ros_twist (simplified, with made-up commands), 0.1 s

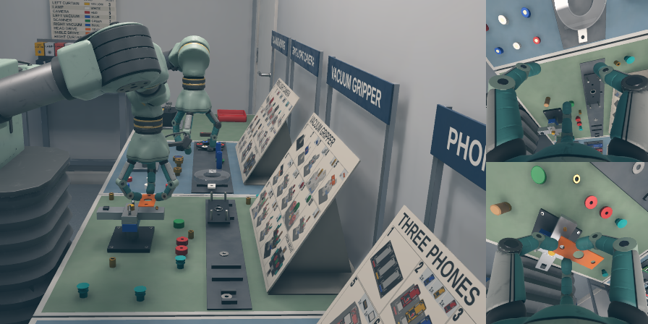R 395 23 107, 0 -1 -100, -1 -100 1, 32, tips 0 -24 132, 21 11 132, -22 12 132. L 485 325 151, 0 0 -100, 96 29 0, 91, tips 0 54 147, 46 -27 147, -46 -27 147. Base. Camera 504 -1087 523, 8 96 -28, 100 -7 4

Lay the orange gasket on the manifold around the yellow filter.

right_twist: {linear: {x: -0.048, y: 0.040, z: -0.048}, angular: {x: 0.00, y: 0.00, z: 0.00}}
right_gripper: {position: 0.017}
right_thumb: {thumb_x: 0.000, thumb_y: 0.000, thumb_z: 0.000}
right_index: {index_x: 0.000, index_y: 0.000, index_z: 0.000}
right_middle: {middle_x: 0.000, middle_y: 0.000, middle_z: 0.000}
left_twist: {linear: {x: 0.000, y: 0.000, z: 0.000}, angular: {x: 0.00, y: 0.00, z: 0.00}}
left_gripper: {position: 0.091}
left_thumb: {thumb_x: 0.000, thumb_y: 0.000, thumb_z: 0.000}
left_index: {index_x: 0.000, index_y: 0.000, index_z: 0.000}
left_middle: {middle_x: 0.000, middle_y: 0.000, middle_z: 0.000}
cmd_vel: {linear: {x: 0.000, y: 0.000}, angular: {z: 0.00}}
